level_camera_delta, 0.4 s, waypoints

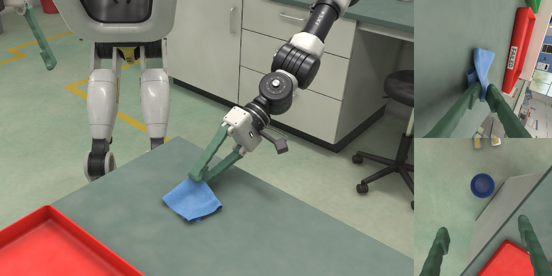R -381 344 818, 0 100 0, 100 0 4, 124. L -15 552 716, -67 50 -56, -38 -87 -32, 11. Camera 1408, 0 54 84, 100 0 0

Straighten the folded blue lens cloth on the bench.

R500499500 L498500499500500500494
